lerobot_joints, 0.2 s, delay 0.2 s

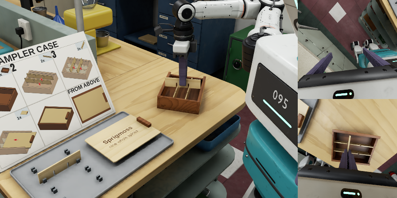R joints 80 128 -76 128 100 -95 29, 162 -506 85, -6 3 -100, -48 -88 1, 3. L joints 8 129 37 117 -33 103 -135, 248 278 331, 0 0 -100, 0 -100 0, 128. Torso joints 354. Base. Camera 526 456 638, -20 -83 -53, -97 23 1
{"right_j1.pos": 79.9, "right_j2.pos": 128.2, "right_j3.pos": -75.7, "right_j4.pos": 128.0, "right_j5.pos": 100.4, "right_j6.pos": -94.5, "right_j7.pos": 29.1, "right_grip.pos": 2, "left_j1.pos": 8.2, "left_j2.pos": 129.3, "left_j3.pos": 36.8, "left_j4.pos": 116.8, "left_j5.pos": -32.9, "left_j6.pos": 103.3, "left_j7.pos": -135.1, "left_grip.pos": 100, "t1.pos": 354.3, "forward.pos": 0.0, "left.pos": 0.0, "turn_left.pos": 0.0}

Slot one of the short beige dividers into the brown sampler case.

{"right_j1.pos": 80.1, "right_j2.pos": 128.8, "right_j3.pos": -77.1, "right_j4.pos": 128.1, "right_j5.pos": 99.9, "right_j6.pos": -93.1, "right_j7.pos": 28.5, "right_grip.pos": 0, "left_j1.pos": 8.2, "left_j2.pos": 129.3, "left_j3.pos": 36.8, "left_j4.pos": 116.8, "left_j5.pos": -32.9, "left_j6.pos": 103.3, "left_j7.pos": -135.1, "left_grip.pos": 100, "t1.pos": 354.3, "forward.pos": -0.1, "left.pos": 0.0, "turn_left.pos": 0.0}
